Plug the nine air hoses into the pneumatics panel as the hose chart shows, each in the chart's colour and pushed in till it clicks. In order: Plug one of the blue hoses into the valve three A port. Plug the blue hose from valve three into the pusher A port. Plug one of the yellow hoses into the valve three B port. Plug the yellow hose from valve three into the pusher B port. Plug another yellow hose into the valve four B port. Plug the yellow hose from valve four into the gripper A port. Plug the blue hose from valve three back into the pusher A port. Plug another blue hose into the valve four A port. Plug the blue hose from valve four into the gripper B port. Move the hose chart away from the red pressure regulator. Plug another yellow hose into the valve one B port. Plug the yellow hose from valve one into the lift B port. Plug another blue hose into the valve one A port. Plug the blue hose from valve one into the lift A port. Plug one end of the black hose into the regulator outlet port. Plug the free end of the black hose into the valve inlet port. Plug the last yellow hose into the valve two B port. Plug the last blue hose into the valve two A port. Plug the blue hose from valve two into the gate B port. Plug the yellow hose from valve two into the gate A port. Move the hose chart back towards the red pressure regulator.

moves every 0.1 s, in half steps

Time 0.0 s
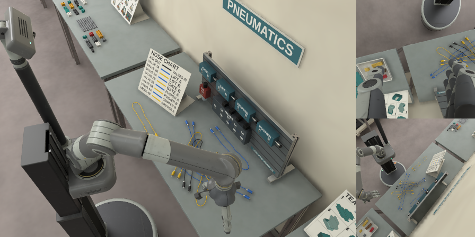C549 R532784381500600500477500597152t500408676i530590678m500590678r470590678e437698400

hold
R500494500
R500482500e500482500
R500464500e500464500
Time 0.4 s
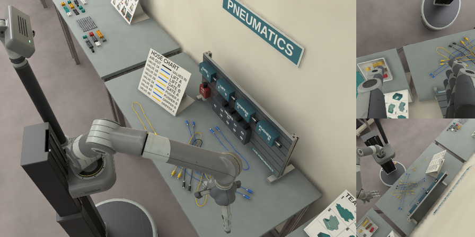C549 R532781381500600500477500597152t500408676i530590678m500590678r470590678e437697401

R500452500e500456500
R498450500e499456502
R500454500e499458502
R500458500e500460500
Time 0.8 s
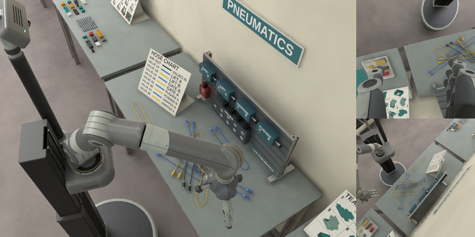C549 R532770381500600500477500597152t500408676i530590678m500590678r470590678e437687401

R500462500e500460500
R500472500e501462498
R500486500e501476498
R500498500
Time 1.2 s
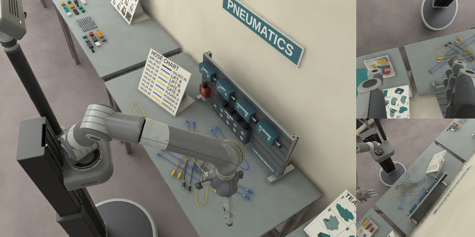C549 R532765380500600500477500597152t500408676i530590678m500590678r470590678e437679400

hold
hold
hold
hold
Ri500505498r500505498
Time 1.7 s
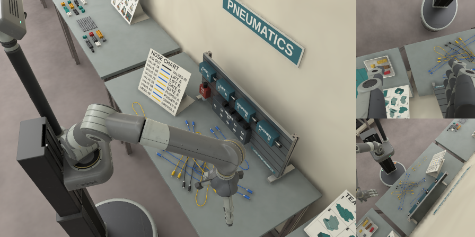C549 R532765380500600500477500597152t500408676i530590678m500590678r470590678e437679401

Ri500516492r500516492
Ri500522488r500522488
Ri500523486r500523486
Ri500516489r500516489
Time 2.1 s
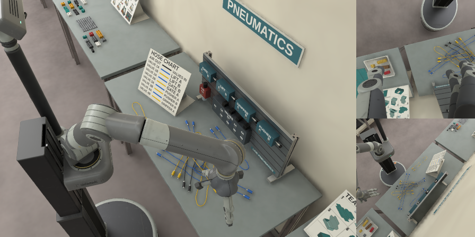C549 R532765380500600500477500597152t500407676i530613666m500590678r470613666e437679400

Ri500513490r500513490
Ri500509493r500509493
hold
R500500502t500504500m500497500
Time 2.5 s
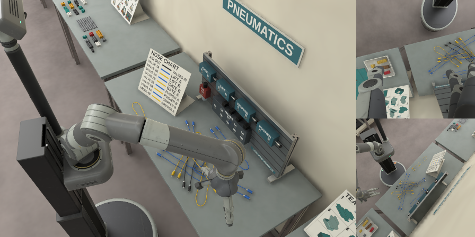C549 R532765381500600500477500597152t500407676i530624657m500590678r470624657e437679400

R500506510500506502500t500512500m500489500
R503512522500512502500m500488500
R506526542499522504500t500510499m500489499
R509540562500534508500t500508499m500490499
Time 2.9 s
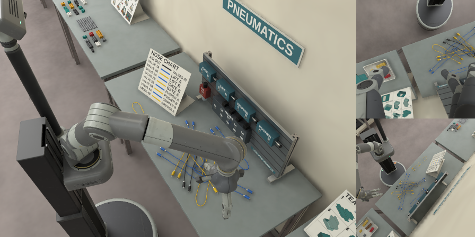C549 R533769387497600500490499600133t500420676i530625657m500576678r470624657e439680402

R514554583502544510500t500508500m500489500
R516562595503552512500t500507500m500488500
R515566599505556511500t500507500m500488500
R513566600507558511500t500507500m500488500
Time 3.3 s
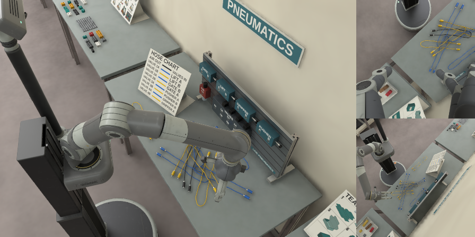C549 R536783408489599506531498595110t500428676i530625657m500562678r470624657e448684407

R513566600509556510500t500508500m500488500
R513566600510556508500t500508500m500488500
R513566600510556508500t500509499m500488497e533526509
R513566600512556507500t500509500m500488492
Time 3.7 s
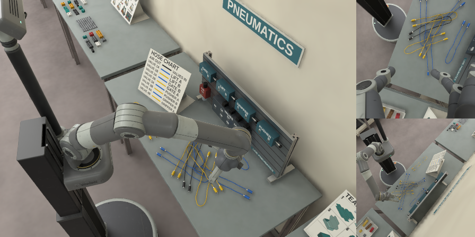C549 R539798431487598518569496572087t500437676i530624657m500547676r470624657e458690411

R513566600514556505500t500509500m500488487
R511566600513556503500t500510500m500488485
R511566600513556501500t500510500m500489490
R511566600514556499500t500510498m500489495
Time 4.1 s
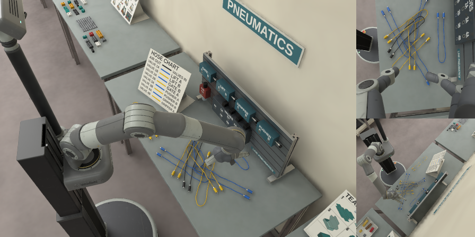C549 R543813454494595531593494536061t500447676i530624657m500532661r470624657e464695415

R511566600514556497500t500512490m500490498
R511566600514558497500t500512486m500494499
R511564600515558494500t500512484m500495499
R511566600515556492500t500511489m500497500
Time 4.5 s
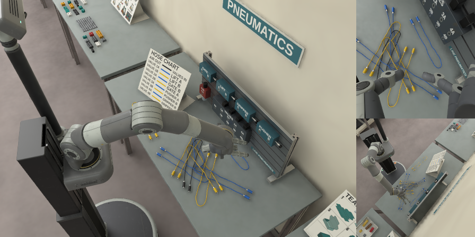C549 R545828477510591539599492492038t500463661i530624657m500524660r470624657e469699422

R511566600512556491500t500508494
R512566602512558491500t500507498
R510564602510558489500t500505500
R510564602509556487500t500505501
